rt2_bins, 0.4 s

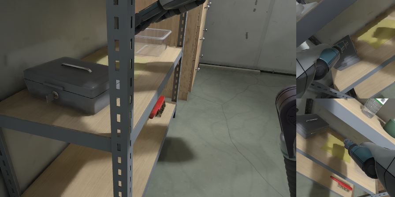R 362 -357 680, 0 0 -100, 100 0 0, 33, tips 72 128 92, 37 173 125, 6 189 126. L 434 -8 625, 4 1 -100, -100 7 -3, 33, tips 73 -128 91, 37 -173 125, 7 -189 126. Camera 359 517 757, 22 -86 -45, -96 -27 4

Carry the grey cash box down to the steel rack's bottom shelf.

0 128 128 128 128 128 128 184 128 128 128 128 128 128 128 128 128 165 132 92 136 115 96 185 128 128 128 128 128 128 128 128 128
